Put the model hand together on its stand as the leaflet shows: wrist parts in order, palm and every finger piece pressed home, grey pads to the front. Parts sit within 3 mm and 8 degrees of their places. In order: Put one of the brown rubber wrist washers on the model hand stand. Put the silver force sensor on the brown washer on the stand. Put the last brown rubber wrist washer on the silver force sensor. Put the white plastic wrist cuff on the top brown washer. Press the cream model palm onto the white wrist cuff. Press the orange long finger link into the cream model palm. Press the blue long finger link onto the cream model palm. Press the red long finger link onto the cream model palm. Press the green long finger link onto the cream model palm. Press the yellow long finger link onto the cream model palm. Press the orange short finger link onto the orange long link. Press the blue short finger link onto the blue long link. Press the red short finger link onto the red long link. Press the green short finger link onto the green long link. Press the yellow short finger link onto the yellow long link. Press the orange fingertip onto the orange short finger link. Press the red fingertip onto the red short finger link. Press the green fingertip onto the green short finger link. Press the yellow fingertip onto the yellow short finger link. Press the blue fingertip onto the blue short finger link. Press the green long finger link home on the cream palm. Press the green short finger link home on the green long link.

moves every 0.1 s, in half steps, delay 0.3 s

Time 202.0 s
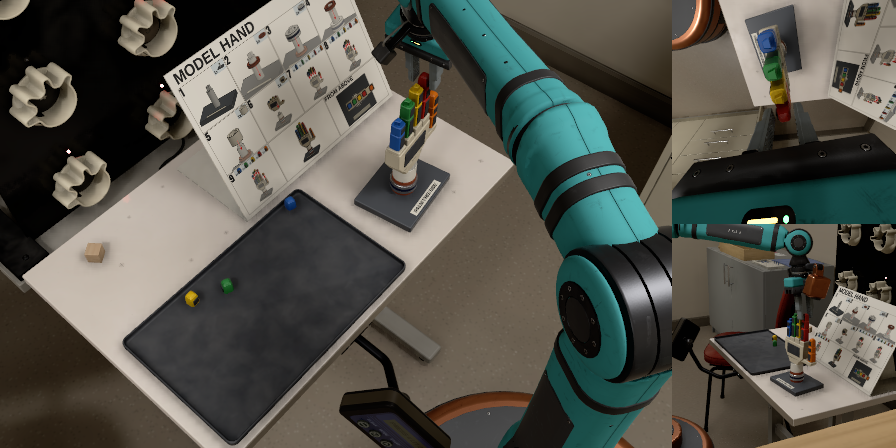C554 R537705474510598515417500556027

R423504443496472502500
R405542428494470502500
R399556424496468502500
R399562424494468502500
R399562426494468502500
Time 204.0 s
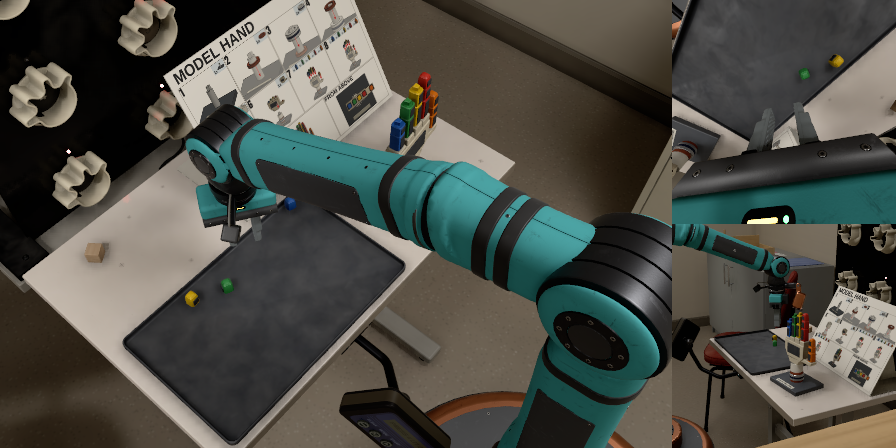C554 R462741421500600503404501474028

R492552490498488502500
R498524496
R500508498
hold
hold
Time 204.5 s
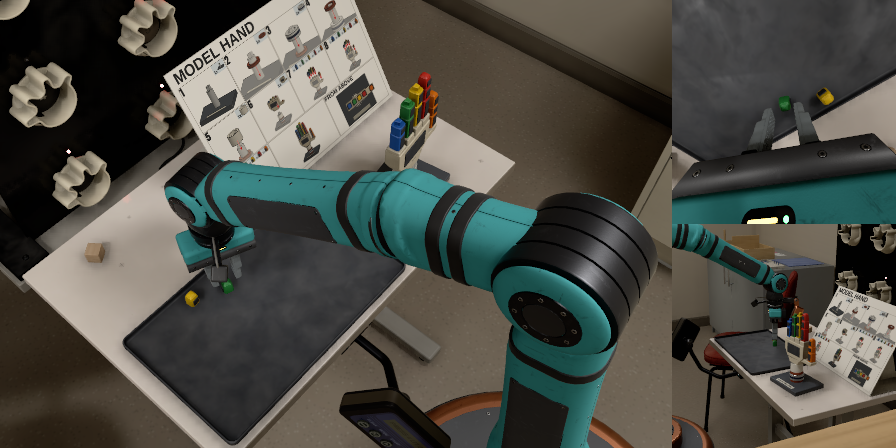C554 R454758415500600501409501458028

hold
hold
hold
R502498500
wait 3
R500510500
R500522500
R500530500
R500528500
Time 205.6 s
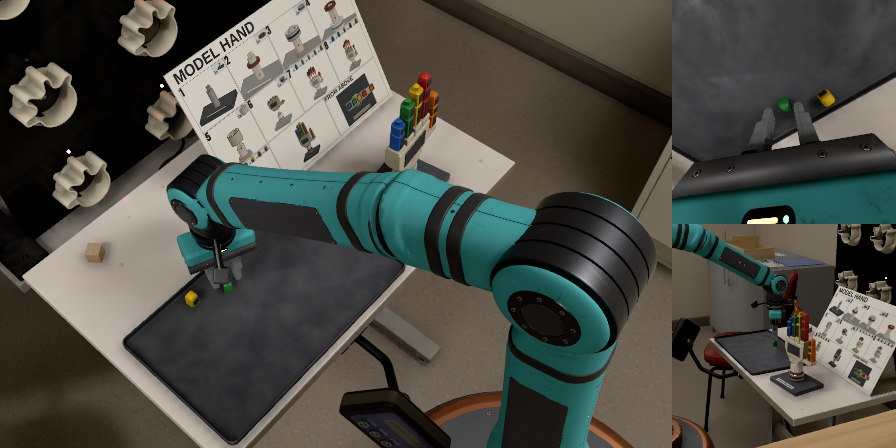C554 R454759415500600500409500458028

R500520500
R500512498
R500506498500500500500
hold
hold
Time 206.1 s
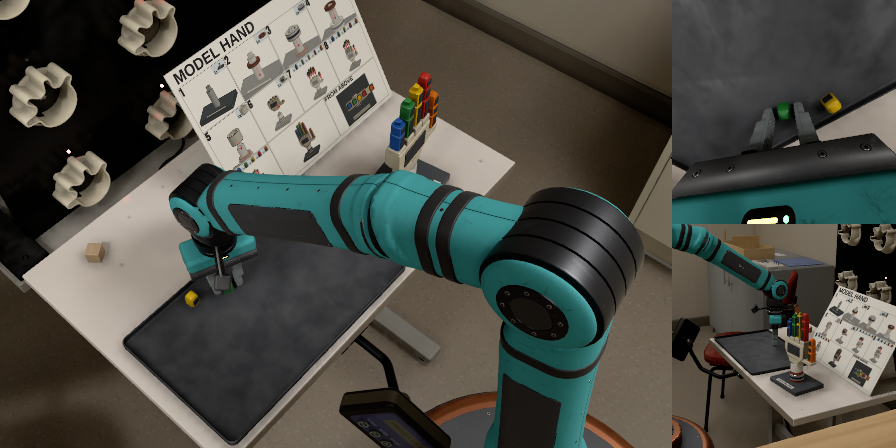C554 R454764415500600500409500458028

R502498500500500500481
hold
hold
hold
R502490498
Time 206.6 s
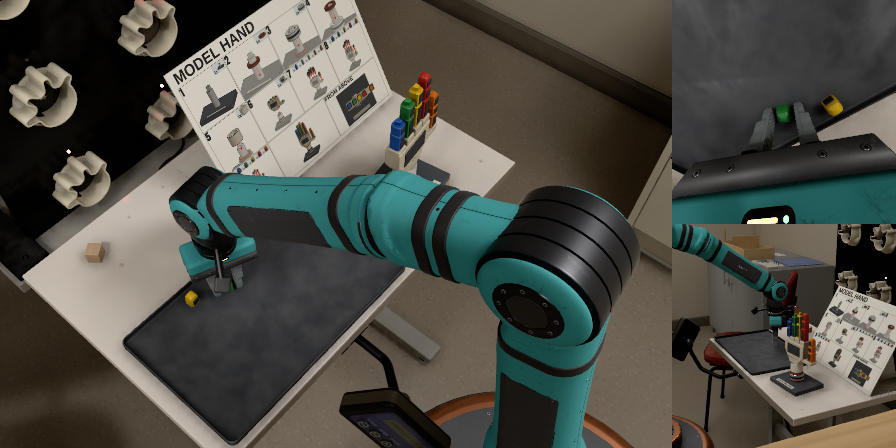C554 R454765415500600500409500458028

R502476498500498500500
R504456500500490500500
R508438502500476500500
R516426509500464500500
R529420517500458500500
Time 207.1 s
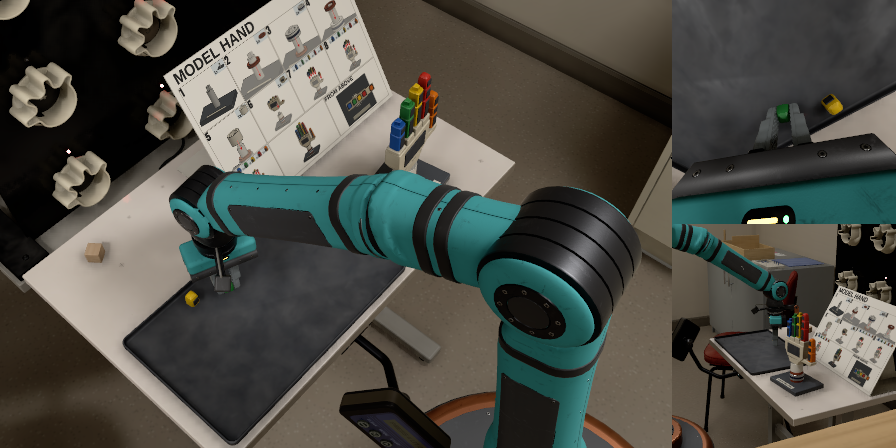C554 R454764415500600500410500457017

R541424526500456500500
R554430534500454500500
R564436537500454500500
R568438543500454498500
R570438545500454498500
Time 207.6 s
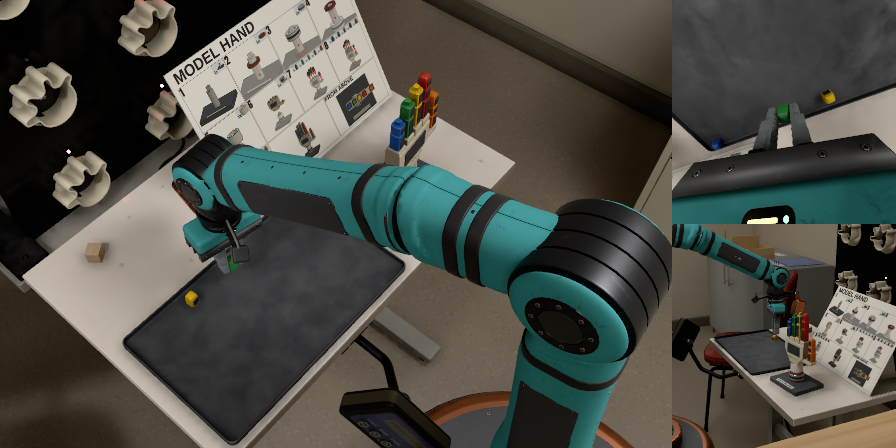C554 R458749418500600500423500436017

R572440543500454498500
R572440543500454500500
R570440541502454500500
R570440541502454500500
R570442541502454498500
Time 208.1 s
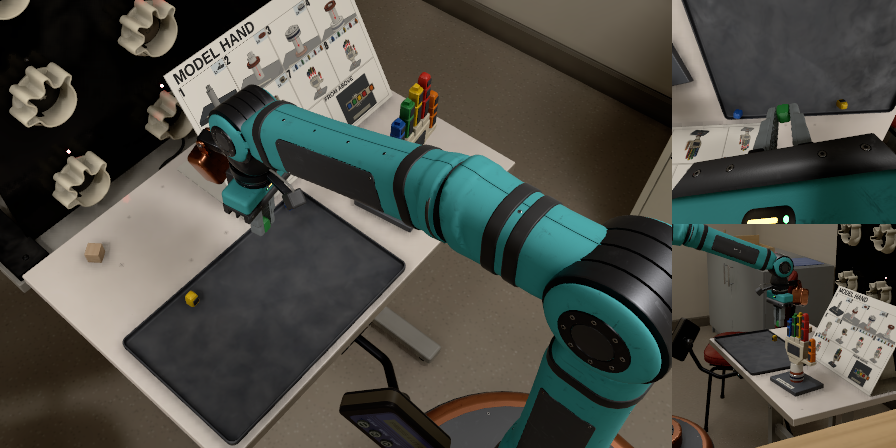C554 R473736428500600499450500413017

R570440543500454498500
R570440543500456498500
R570442543500456500500
R570442543500454500500
R570442543500454500500
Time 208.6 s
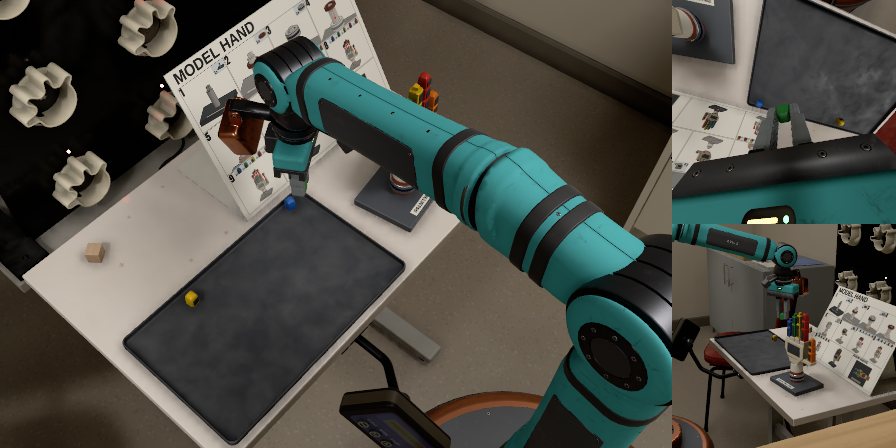C554 R488723437500600500484500401017

R568440543500454498500
R570440541502454498500
R570440541502454498500
R572440539500454500500
R570440541500456500500
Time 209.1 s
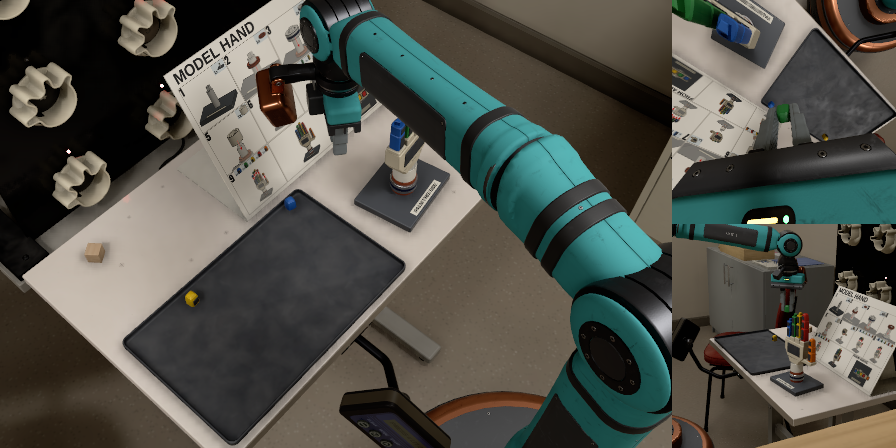C554 R503710447499600499519500402017

R568444541500456498500
R566450541500454498500
R560466535500454498500
R551486530500454500500
R539510520502456500500
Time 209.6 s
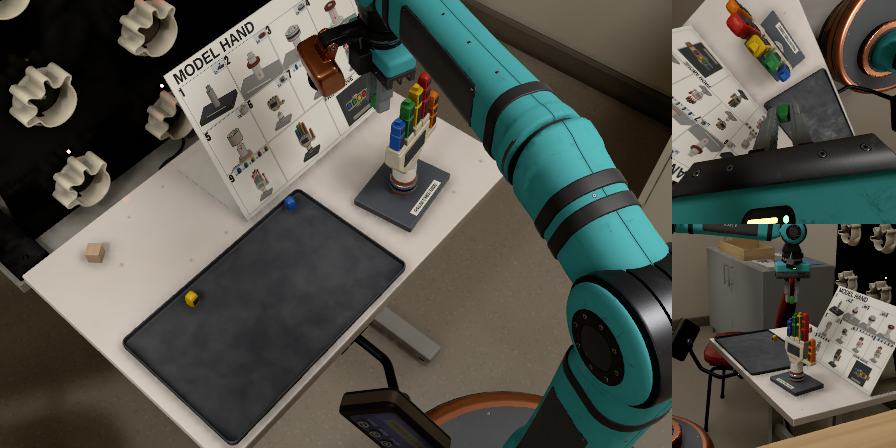C554 R518698457499600500551500414017

R525530513502460500500
R514540505502468498500
R506540502
R502530500500492500500
R500518498
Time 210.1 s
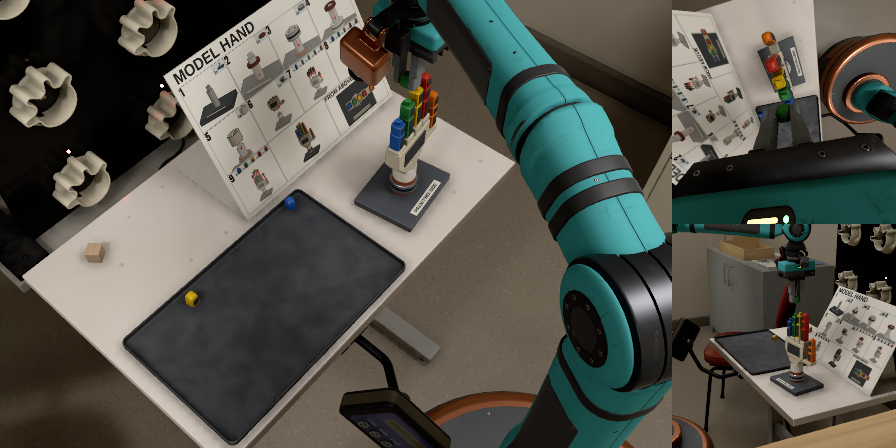C554 R528696463499600500577500437017

hold
hold
hold
hold
hold
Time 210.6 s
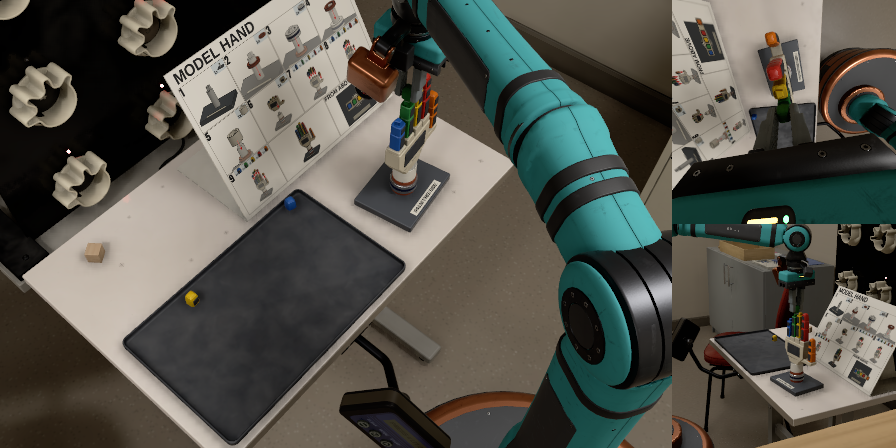C554 R529703464500600500582500443017

R502498496
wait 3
R500500496
R500502496502498498500
R500504496
R502506496
R502508496
R502510498
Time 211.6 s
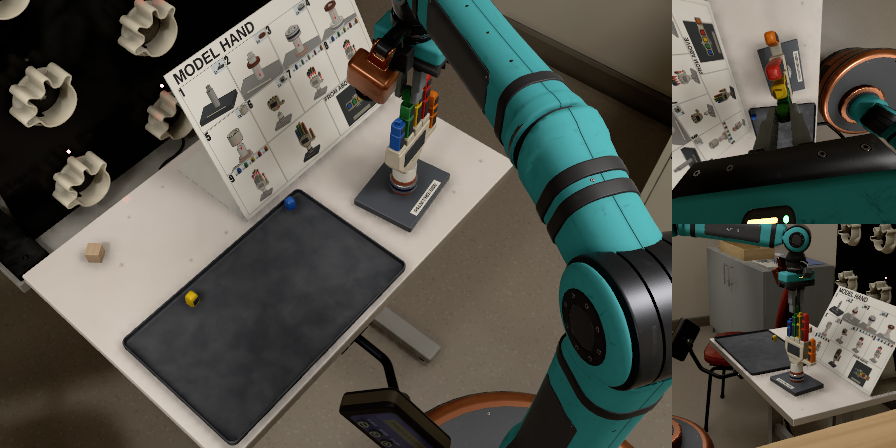C554 R529703464500600500583500443017

R502510498
R502510498
R502508496
hold
R500502498
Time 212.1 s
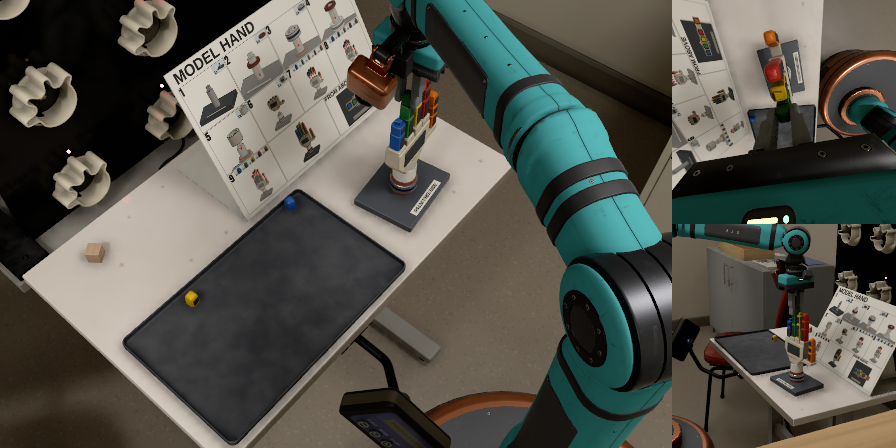C554 R529705464501600500583500444017

R500500498
R500498498
R502496498
hold
hold
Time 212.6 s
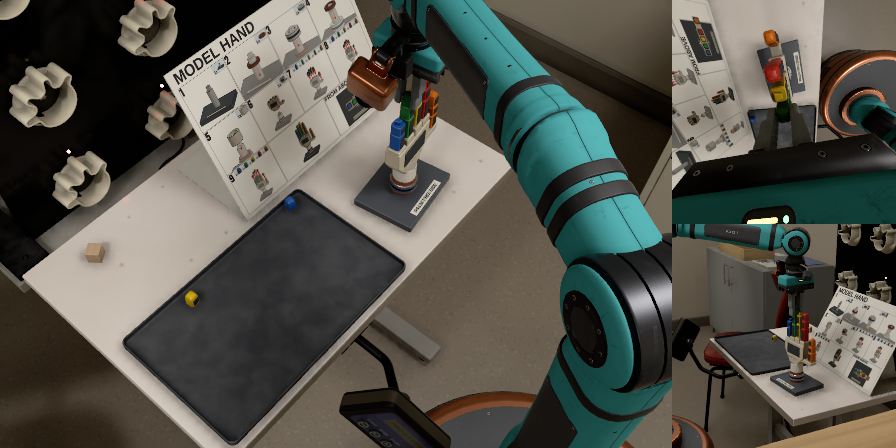C554 R529706464500600500583500444017

hold
R500496498500500500515
R500496498500500500510
hold
R502498496
hold
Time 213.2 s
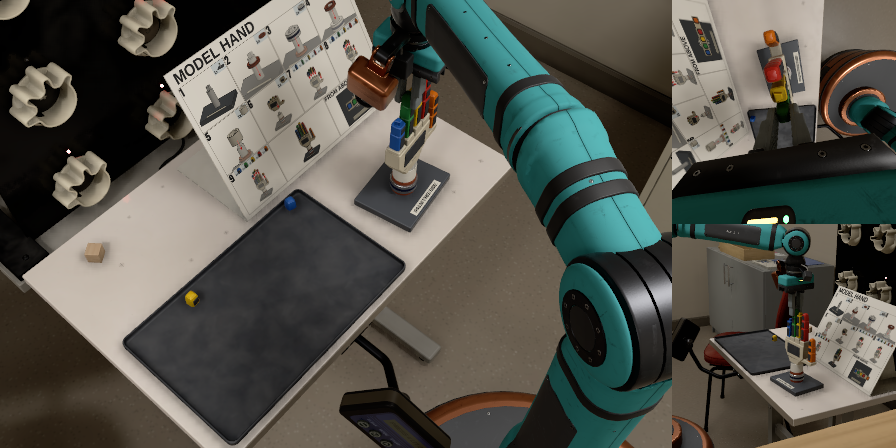C554 R529706464500600500583500444017

hold
hold
R500480498
R498460496
R485432489
R467422477
